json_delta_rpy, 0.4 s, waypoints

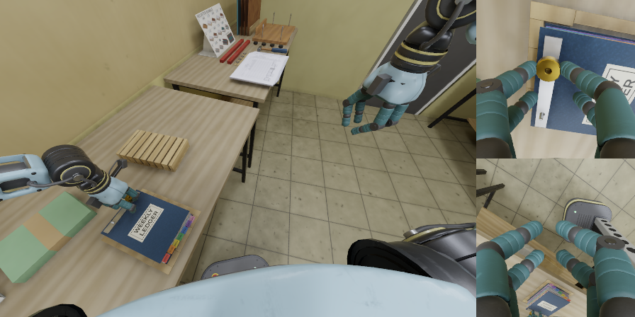R 358 -349 316, 0 0 -100, -99 -17 0, 12, tips 18 -21 131, 19 8 131, -19 8 131, -19 -21 131. L 373 303 79, 2 3 -100, -37 -93 -4, 20, tips 19 11 133, 19 -25 134, -19 -28 131, -19 28 131. Base. Camera 125 -13 572, 58 -10 -80, -18 -98 0

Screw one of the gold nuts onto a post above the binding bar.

{"right": {"position": {"x": -0.1, "y": 0.1, "z": -0.2}, "index": {"index_x": 0.0, "index_y": -0.1, "index_z": 0.0}, "middle": {"middle_x": 0.0, "middle_y": -0.1, "middle_z": 0.0}, "ring": {"ring_x": 0.0, "ring_y": 0.0, "ring_z": -0.1}}, "left": {"position": {"x": 1.0, "y": 6.4, "z": -0.7}, "rotation": {"roll": 0.1, "pitch": 0.3, "yaw": -20.0}, "grip": 0.05, "thumb": {"thumb_x": -0.2, "thumb_y": -10.0, "thumb_z": -3.5}, "index": {"index_x": 0.0, "index_y": 17.2, "index_z": -4.4}, "middle": {"middle_x": 0.0, "middle_y": -0.1, "middle_z": -0.1}, "ring": {"ring_x": 0.0, "ring_y": 0.1, "ring_z": 0.3}}, "base": {"forward": -0.1, "left": 0.0, "turn_left": 0.0}}
